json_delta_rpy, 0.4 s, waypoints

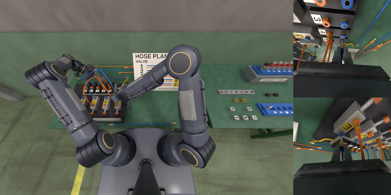R 406 213 119, 47 47 -75, -71 71 0, 10. L 554 359 120, 0 -66 -75, 100 0 0, 10. Base. Head 0 60. Camera 40 2 715, 50 0 -87, 0 -100 0

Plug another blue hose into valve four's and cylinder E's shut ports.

{"right": {"position": {"x": -0.2, "y": 1.0, "z": -10.1}, "grip": 0.00}, "left": {"position": {"x": -0.2, "y": 0.1, "z": -10.2}, "rotation": {"roll": -0.6, "pitch": 0.1, "yaw": 0.0}, "grip": 0.00}, "base": {"forward": 0.0, "left": -0.1, "turn_left": 0.0}}
